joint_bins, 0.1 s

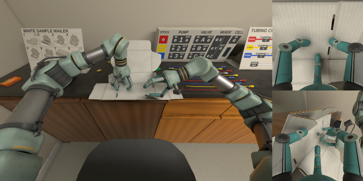R joints 68 48 -54 111 -85 73 156, 454 -64 69, -1 86 -50, 50 44 75, 58, tips 0 -37 146, 32 19 146, -32 18 147. L joints 93 20 -78 86 -136 131 139, 529 77 15, 0 1 -100, -50 87 1, 52, tips 0 40 145, 27 -15 144, -27 -15 144. Torso joints 293. Base. Head 0 43. Camera 105 0 379, 73 0 -68, 0 -100 0

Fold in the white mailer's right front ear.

128 136 131 123 134 136 115 106 128 128 128 128 128 128 128 128 128 128 128 128 128 128 128 128 115 128 128 128 128 128 128 128 128 128 128 128 128 128 128 128
